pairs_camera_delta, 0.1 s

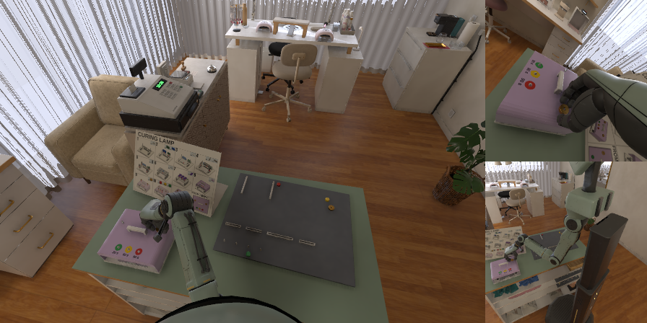R -315 251 887, -3 68 73, -89 -35 29, 25, tips 19 34 148, 31 78 149, 8 79 150, -13 49 77. Base. Camera 921, 0 -70 -72

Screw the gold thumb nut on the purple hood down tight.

position x=+0 y=+0 z=+1 rotation rx=-0.4 ry=-12.6 rz=-13.0 grip=+1 thumb thumb_x=+1 thumb_y=-1 thumb_z=+0 index index_x=+0 index_y=+0 index_z=+0 middle middle_x=+0 middle_y=+0 middle_z=+0 ring ring_x=+0 ring_y=+0 ring_z=+2 | base forward=+0 left=+0 turn_left=+0.0
